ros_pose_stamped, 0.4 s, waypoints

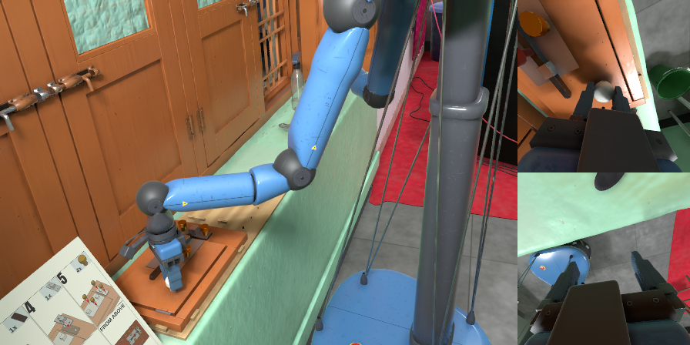R 379 -482 133, 0 0 -100, 0 -100 0, 94. L 408 539 72, 0 0 -100, -87 50 0, 34. Base. Camera -230 1166 791, 45 -76 -47, -88 -47 -9
right_pose: {position: {x: 0.3789, y: -0.4818, z: 0.1328}, orientation: {x: -1.000, y: 0.001, z: -0.001, w: 0.000}}
right_gripper: {position: 0.0940}
left_pose: {position: {x: 0.4083, y: 0.5388, z: 0.0715}, orientation: {x: -0.499, y: 0.866, z: 0.001, w: 0.001}}
left_gripper: {position: 0.0343}
base: {forward: 0.0000, left: 0.0000, turn_left: 0.000}

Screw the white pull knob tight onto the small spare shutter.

right_pose: {position: {x: 0.3791, y: -0.4811, z: 0.1332}, orientation: {x: -1.000, y: 0.001, z: -0.001, w: 0.000}}
left_pose: {position: {x: 0.4076, y: 0.5380, z: 0.0683}, orientation: {x: -0.477, y: 0.879, z: 0.001, w: 0.002}}
left_gripper: {position: 0.0494}
